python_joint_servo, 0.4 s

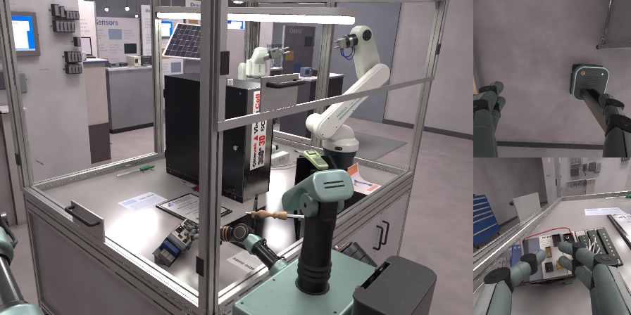R joints 32 22 73 59 -38 55, 777 -330 101, 93 29 -22, 28 -96 -7, 16, tips 0 -17 146, 12 16 147, -12 16 146. L joints 23 124 97 -54 109 -84, 319 499 382, 0 0 -100, 0 -100 0, 126, tips 0 75 145, 12 -74 147, -12 -74 147. Torso joints 571. Camera -284 634 896, 62 -72 -32, -75 -66 4
right.servo_j([0.565, 0.378, 1.282, 1.028, -0.660, 0.961])
right.gripper.move(0.016)
right.move_thumb(0.000, -0.017, 0.146)
right.move_index(0.012, 0.016, 0.147)
right.move_middle(-0.012, 0.016, 0.146)
left.servo_j([0.398, 2.163, 1.691, -0.941, 1.901, -1.466])
left.gripper.move(0.126)
left.move_thumb(0.000, 0.075, 0.145)
left.move_index(0.012, -0.074, 0.147)
left.move_middle(-0.012, -0.074, 0.147)
torso.move(0.571)

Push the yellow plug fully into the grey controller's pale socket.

right.servo_j([0.543, 0.407, 1.346, 1.003, -0.702, 1.041])
right.gripper.move(0.029)
right.move_thumb(0.000, -0.020, 0.146)
right.move_index(0.012, 0.019, 0.147)
right.move_middle(-0.012, 0.032, 0.150)
left.servo_j([0.395, 2.168, 1.689, -0.937, 1.899, -1.468])
